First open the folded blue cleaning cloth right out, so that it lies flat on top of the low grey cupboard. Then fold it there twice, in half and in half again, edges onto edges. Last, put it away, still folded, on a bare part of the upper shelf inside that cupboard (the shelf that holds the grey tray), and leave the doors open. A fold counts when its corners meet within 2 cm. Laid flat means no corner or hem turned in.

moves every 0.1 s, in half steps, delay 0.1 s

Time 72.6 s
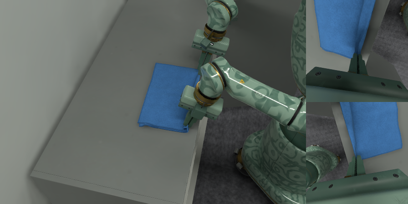C550 R533686442477597488406481527003e548641520 L517687383469595502592530474002e598640347

R500498494500502500500 L500498494
R498498488 L498498488
R498500486 L498500486
R498500488 L498500488
R500498494
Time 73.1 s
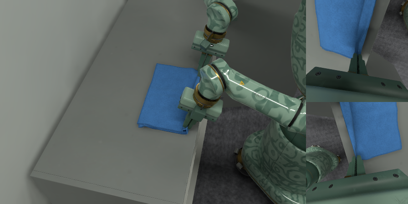C550 R533686440477597489406481528003e546643518 L517687381469595503592531475002e598640347

hold
hold
R500500500491498497500
R502500499481496491500
R502498501471496488500 L502498499
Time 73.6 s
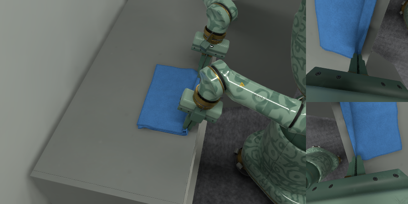C550 R533686439478597486406482528003e547643518 L517687380469595502592531475002e598640346

R501498502467496487500
R502498501464494486500
R502498501464494486500
R502498501464494486500
R502496499464494486500
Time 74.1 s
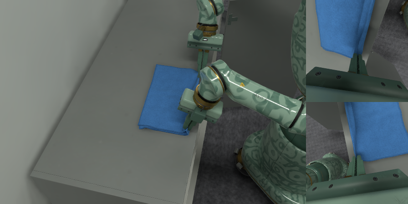C550 R533686439491590458403502526003e556635532 L517686380469595503592531475002e598640346

R502496499469494486500
R502498501474496489500
R501498502484498494500
hold
hold
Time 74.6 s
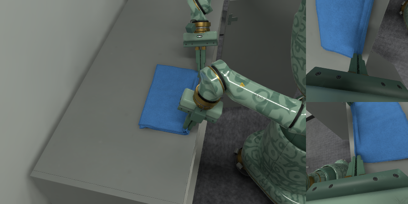C550 R533685439500577436403517520003e561626538 L517686380469595503592531474002e598640346

hold
R502500501499500498519 L500500500498502501519
hold
L502500499500500500500
L502498499
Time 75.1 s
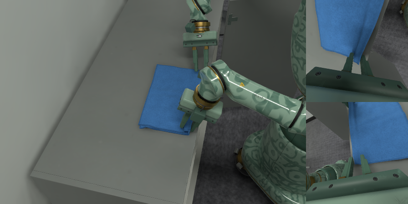C550 R533685440501577436404518520022e561625539 L517687380469595502591530473021e598640346

R502488499506498505500 L500488500
R501470502514496511500 L501470502
R497460503520492513500 L504462505502496499500
R489462499523490514500 L505462509504490499500
R481472491521488515503 L503472516508482500503
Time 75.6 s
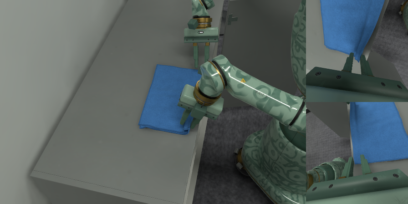C550 R533680440498582443402510518022e560626538 L517682380469595502592530475021e598638346

R473486487518486511500 L503486518513474500500
R470494484517486508500 L504494520515468500503
R467498481516486506500 L505498524516466499500
R467498481514486506505 L505498525516468499500
R468498482514484506500 L507498523516468499500
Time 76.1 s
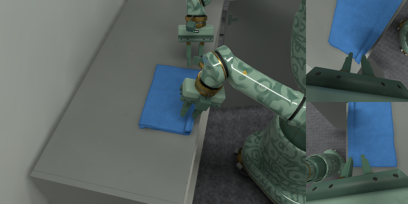C550 R526677436497590457400500505025e551637527 L518678385468595506595532503026e597637346

R467496481515484508500 L507498525517466501504
R469498480515486508500 L505500525517466501500
R469498480515486508504 L505500524516466499500
R468498482517486508500 L505498524516468499500
R468498482516486506500 L507500523515468500503
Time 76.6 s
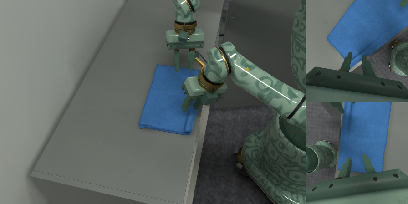C550 R516676431497595470401494490034e543641513 L519678392466593510588529537030e597639347

R467498481514486506500 L507500525515466500500
R467498481515484508504 L505500525516466499500
R468498482515484508500 L505498525516468499500
R469498480515486508500e485502450 L505498524517468501504
R469498480515486508500 L507498523517466501500
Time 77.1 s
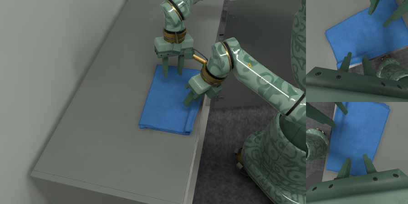C550 R507676426495599483404491474038e537641499 L520678399462592512572521567033e597641349

R468498482514486506505 L507500525516466499500e499502504
R468498482514486506500 L505500525515468500500
R468498482515486508500 L505498525515468500504
R470498482515484508500 L507498525516466499500
R472498481512486507503 L506500521515468500500
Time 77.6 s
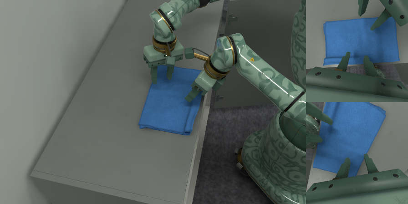C550 R498676421491600496409491460043e533639486 L522678405458590513547509588041e597642350

R475498485511488507500 L504500520513474500500
R483498491512468505500 L502498514509482502500
R493498496513432500500 L502498508504492501500
R498498499514408498500
R500500500514400498500e508522491
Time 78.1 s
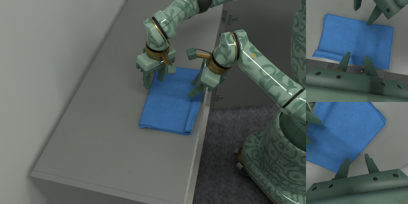C550 R492676418487599504427494432046e532639477 L522678409455588513527500596041e597644353

R502500501510422499500
R502500501504462501500
hold
R500498500500500500500
hold
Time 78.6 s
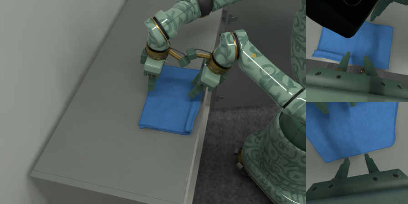C550 R492676418486599504474500404046e534642476 L523678410455588513527500596041e597644353

L502498499
R504514501 L505510496
R510542499 L514532492
R512556498 L516542491
R508548498 L511538495
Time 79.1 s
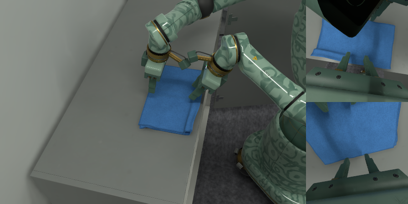C550 R493681418486599504473500404046e535645476 L524681409455588513527500596041e599646351

R504528499 L506526500
R502512501
hold
hold
hold
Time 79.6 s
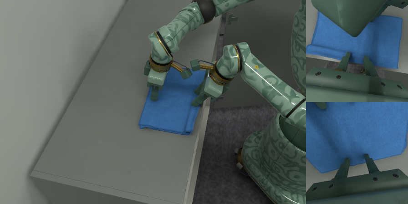C550 R494688418486599504473500404046e536649476 L525687408455588513527500596041e601649350

L500502500
R502504499 L500504500
R502508499 L502506499
R501508502 L502508499
R501506502 L500508500
R500508500 L500508500
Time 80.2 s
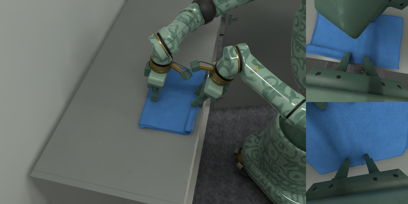C550 R494689418486599504473500404046e537649476 L525688408455588513527500596041e601650351

R500510500
hold
hold
R500510500500500500493 L500508500499500498493
hold
R501510502501500498493 L500508500499500498493
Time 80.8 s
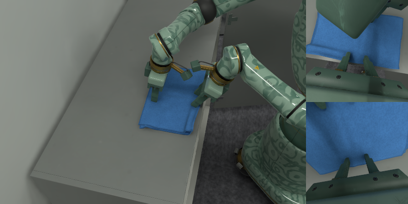C550 R494689418486599504473500404039e537650476 L525688408454588513527500596034e601650351

hold
R500510500500500500493 L500508500501500498493
hold
R501510502500500500493 L499508498500500500493
hold
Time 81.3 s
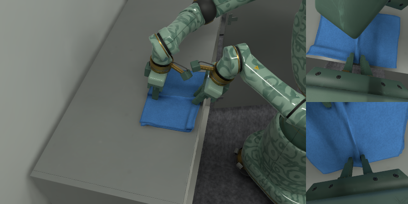C550 R494689418486599504473500404025e537650476 L525688408455588513527500596020e601650351

R501510502502500499493 L500508500499500498495
hold
R500510500500500500495 L499508498499500498497
hold
L499508498499500498497
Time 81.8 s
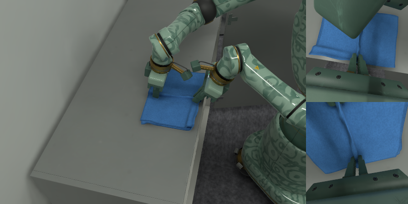C550 R494689418486599504473500404009e537650476 L525688408455588513527500596006e601650351

hold
R501510502501500498497
hold
R500510500500500500497
R500510500500500500504 L499508498500500500504
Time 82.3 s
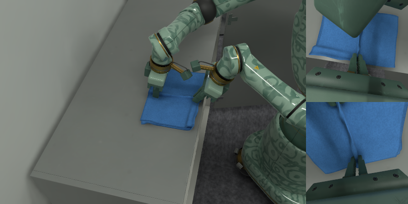C550 R494689418486599504473500404009e537650476 L525688408455588513527500596005e601650351

hold
hold
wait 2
R496478495 L496480493
R493444490 L492448486500498500500
R490414480 L489420478499498502500
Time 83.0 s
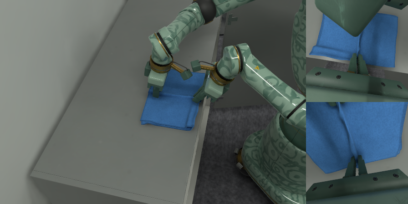C550 R494688417487599504473500404008e536649476 L525687408455588513527500596005e601649350

R488402468501500502504 L491410469499498504500
R485410448502500506500 L485414450
R479424431503500510500 L479426431
R478436419503500512500 L477436417
R481442416503500512500 L477442415
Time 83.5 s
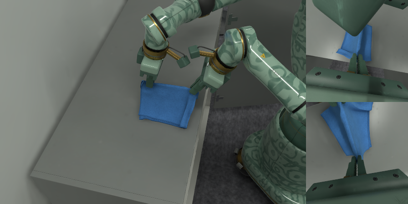C550 R489665406484599505473500404005e532633462 L521665396453587512526500597005e599638343

R484450424503498512500 L479450423
R485458436502498512500 L483460436
R491476463 L492476465
R497492488 L499492490
hold
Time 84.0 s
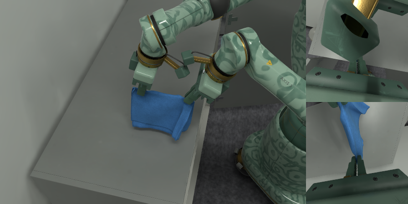C550 R485653388476597507473501404005e538620440 L516653378453587513526500597005e600631337

hold
hold
hold
hold
hold
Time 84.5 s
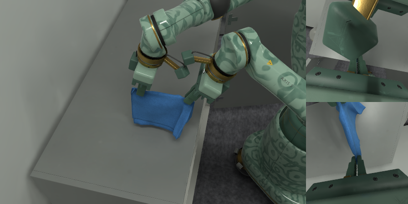C550 R484653388475597507474500404005e538620440 L516653378453587512526500597005e600631337

hold
hold
hold
hold
hold
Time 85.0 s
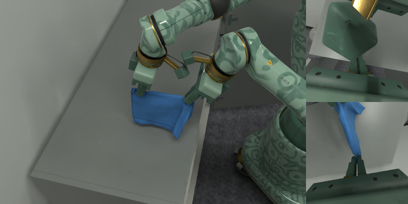C550 R484653388475597507474500404005e538620440 L516653378453587513526500597005e600631337

hold
hold
hold
hold
hold
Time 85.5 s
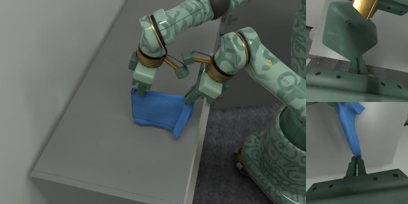C550 R484653388475597507474500404005e538620440 L516653378453587513526500597005e600631337

hold
hold
hold
hold
hold
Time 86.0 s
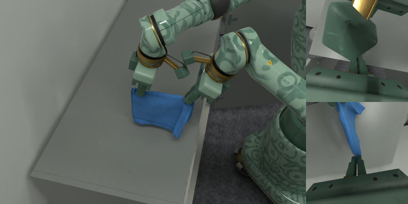C550 R484653388475597507474500404005e538620440 L516653378453587513526500597005e600631337

hold
hold
hold
hold
hold
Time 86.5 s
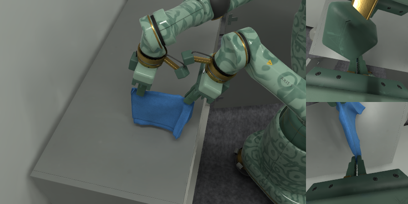C550 R484653388475597507474500404005e538620440 L516653378453587513526500597005e600631337

hold
hold
hold
hold
hold
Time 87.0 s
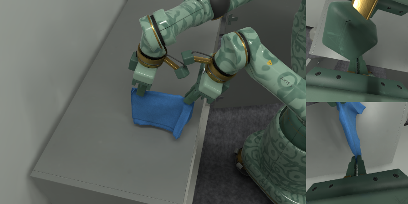C550 R484653388475597507474500404005e538620440 L516653378453587512526500597005e600631337

hold
hold
R502500501490500503500 L501498502492498502500
R503502503478498504500 L501500504485496505500
R501504510470496503500 L503500510476494505500
R503502510466496504500 L505502509473494506500
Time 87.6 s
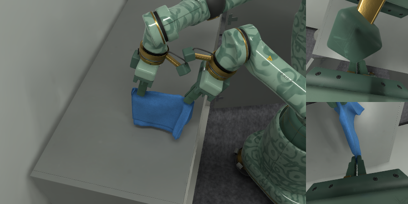C550 R485654388473596497475490404005e536624446 L516653378451587505524508597005e599630337

R504502507462496505500 L504502507473494506500
R504504507462494505500 L504502507475494505500
R504506513464494505500 L506502513475494505500
R504510522468496503500 L507506523476494505500
R511518543473496502500e512558576 L513516542484494503500
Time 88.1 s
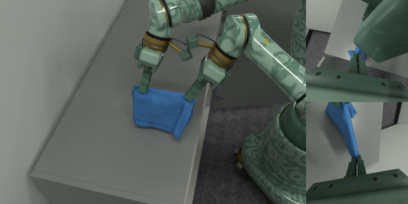C550 R486655391469588464480457412005e533637465 L517654382446582481517533593005e597627342

R516526562479496500504 L518526561492498500500
R520530573485498498500 L521530571502500499500
R520530575491498497500 L522530575510502497500
R521534577496498495500 L523532577517506495500
R520538580500498494500 L523538579523506493500
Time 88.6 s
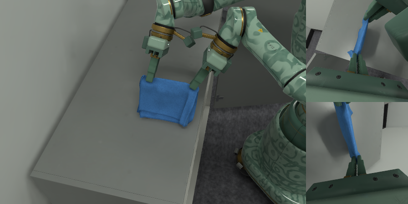C550 R490662408470582450482444419005e538650489 L522662399447582480517533593005e594629352

R520544580 L523544579529508491500
R521552579503500497500 L523550579531508491500
R523554577506500498500 L525552576533508492500
R520554575508500498500 L524554572530508497500
R517548566512500497500 L519548563522506510500
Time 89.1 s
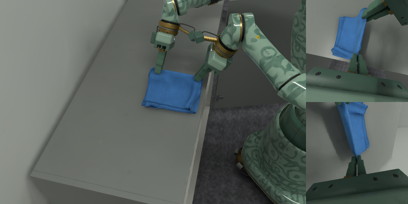C550 R496675429473583452481447418005e548653511 L528675420452588507525506597005e595640359

R515542556513502496500 L516544554513504523500
R513534544513502496500 L515536544510502528500
R510528535512500497500 L514528533509500524500
R506516521508500498500 L508516519504500513500
hold
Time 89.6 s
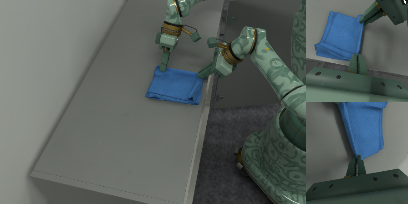C550 R500685442475589461480456413005e553650521 L531685433437576517526500597005e600652360

hold
L502500499
L502500499502500501517
hold
L502500499500500500500
hold
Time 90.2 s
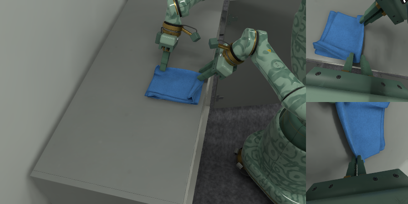C550 R500685442475589462479457412005e553650522 L531686433436575518526500596022e600654360

L501498502
R502500501494500500500 L502496506502500508500
R503502503488500502500e519508515 L503496512505500517500
R504504505483498505500 L507498517506500521500
R502502506481498506500 L508500519506502519500
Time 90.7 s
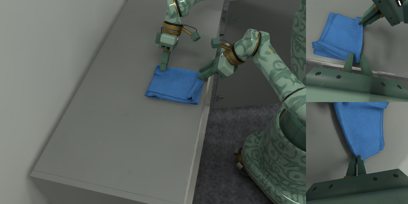C550 R500685443475587458479453414005e555651523 L532685434432571519526500596022e601655360

R500502506481498506500 L505506517503502512500
R502502506481500506500 L504506513
L503504510
R501500502496500501500
hold
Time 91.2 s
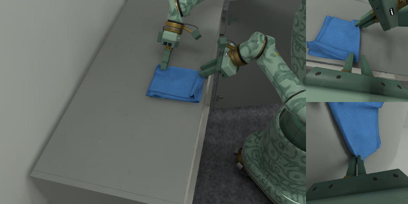C550 R501686444471578445483439423005e562652529 L533686438426564521527500596022e603658361

hold
hold
R502498499500500500512 L502500499500498500518
hold
R500498500
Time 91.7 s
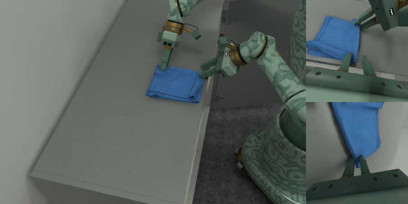C550 R500686444471578444483439423017e562652529 L533686438426564521527500596040e603658361

hold
R501496502 L500496500
R507474508 L505476494
R510454514504500499507 L507454488e491484484
R505454503517500495500 L504450484
R496464487529502491510 L499460482
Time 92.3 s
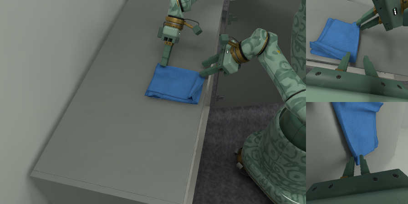C550 R501681445472579445483440422018e562648531 L534681437426564521527500596040e602657360

R490476472535502490500 L490472474498500494500
R490482459536500487500 L485478465497500488493
R487490443533500486500 L476490453494500481500
R486500431533500486500 L468502441492500473495
R484506425533500486500 L466506435490500467500
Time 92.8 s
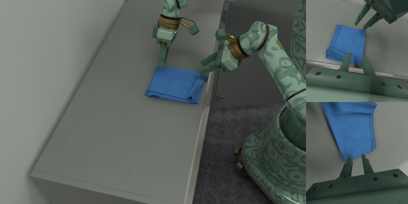C550 R499675437481594471477467408028e544646512 L530674429432570519526500596033e600651355

R487504427533500486500 L467506437490500467496
R489504436530500487500 L471506446492500473500
R491502448524502491500 L478504454494498479500
R495502470513502496500 L488500474496498487500
R500500492504500499500
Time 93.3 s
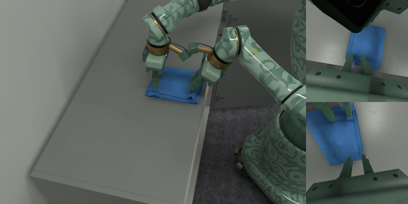C550 R495677419494600500474498404028e533640480 L522676413453587513526500597024e596642354

L501498502500500500500
hold
hold
L502500499
hold
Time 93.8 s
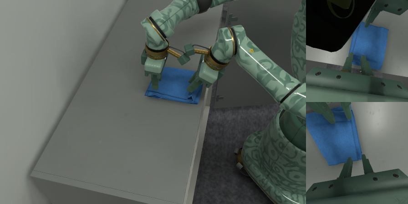C550 R495677418495600502474500404028e532639478 L521676412455588512526500597024e596642355

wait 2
R501500502
hold
R502500499
hold
R499510502503500497500 L507504494500500500493
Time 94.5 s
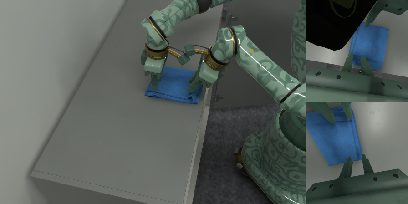C550 R495677418495600501474500404028e533639478 L521676412455588512526500597024e596642355

R490526507510500491500 L516512483
R485536506514500490500 L520520475500500500493
R489534505512500492500 L515526479
R495526504507500496500 L509530489500500500497
R499518502 L506528498
